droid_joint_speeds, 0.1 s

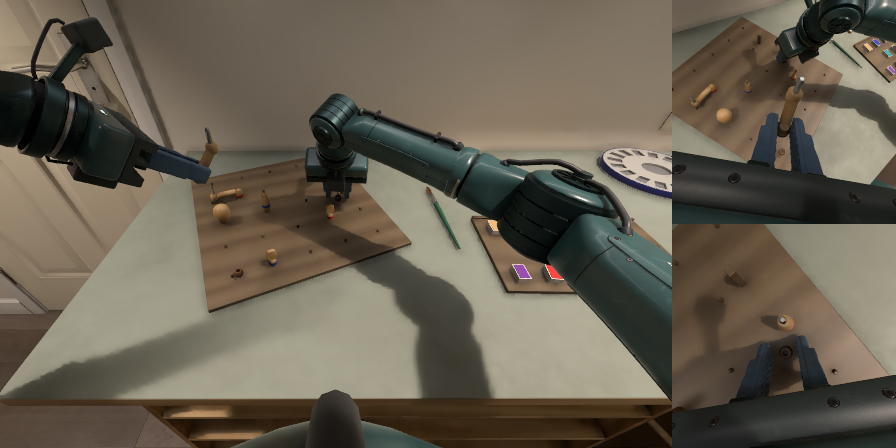R joints 81 4 -77 60 55 -82 57, 637 -5 28, 42 -2 -91, -5 -100 0, 28. L joints 65 65 -39 126 88 -72 13, 446 179 197, 52 -53 -67, -71 -70 0, 15. Torso joints 260. Base. Head 0 41. Camera 113 0 396, 75 0 -66, 0 -100 0

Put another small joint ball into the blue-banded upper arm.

[-0.03, 0.00, -0.01, -0.02, -0.02, 0.04, -0.01, 0.75, 0.00, 0.00, 0.00, 0.00, 0.00, 0.00, 0.00, 1.00, 0.000, 0.000, 0.000, 0.00, 0.00, 0.00]
